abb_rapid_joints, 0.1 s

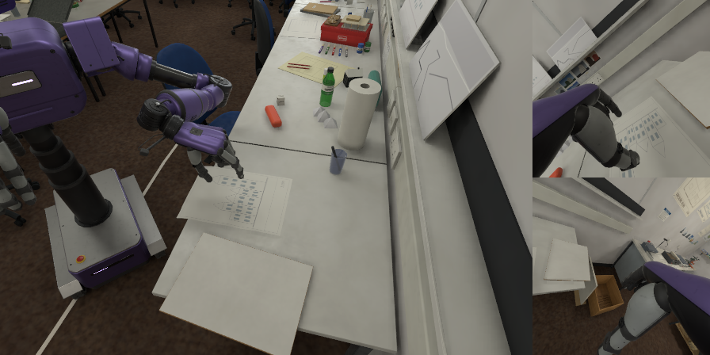R joints 108 7 -63 102 66 -116 83, 661 52 435, 0 0 -100, 100 0 0, 168, tips 26 -18 216, 37 182 218, 7 183 219, -22 184 213, -49 181 180. L joints 37 60 -30 136 12 -115 81, 664 583 126, 22 24 -95, -64 -70 -32, 76, tips 26 -10 218, 26 -149 220, 11 -76 130, -17 -71 116, -37 -68 105. Torso joints 321. Camera 1433 297 977, -58 36 -73, 53 85 0
T_ROB_R: MoveAbsJ [107.9,7.4,-62.9,102.3,66.1,-116.3,82.6], vmax, fine, tool0;
T_ROB_R: g_MoveTo 168.0;
T_ROB_R: Set_thumb [26.2,-18.4,216.2];
T_ROB_R: Set_index [36.9,182.3,218.3];
T_ROB_R: Set_middle [6.9,183.1,219.3];
T_ROB_R: Set_ring [-21.9,183.8,212.8];
T_ROB_R: Set_little [-49.1,180.7,180.0];
T_ROB_L: MoveAbsJ [37.1,59.6,-29.8,136.2,12.4,-114.5,80.6], vmax, fine, tool0;
T_ROB_L: g_MoveTo 76.3;
T_ROB_L: Set_thumb [26.4,-10.2,218.2];
T_ROB_L: Set_index [26.4,-149.1,219.6];
T_ROB_L: Set_middle [11.2,-76.3,130.3];
T_ROB_L: Set_ring [-17.1,-70.5,116.0];
T_ROB_L: Set_little [-37.0,-68.2,104.8];
Set_torso [321.3];

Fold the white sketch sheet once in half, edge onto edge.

T_ROB_R: MoveAbsJ [108.0,7.4,-62.9,102.4,66.1,-116.3,82.7], vmax, fine, tool0;
T_ROB_L: MoveAbsJ [36.5,58.6,-36.9,138.4,-0.7,-115.6,82.3], vmax, fine, tool0;
T_ROB_L: g_MoveTo 63.3;
T_ROB_L: Set_thumb [26.4,-19.2,218.2];
T_ROB_L: Set_index [26.4,-138.1,219.6];
T_ROB_L: Set_middle [11.2,-76.3,130.2];
T_ROB_L: Set_ring [-17.2,-70.0,115.9];
T_ROB_L: Set_little [-36.6,-68.1,104.9];
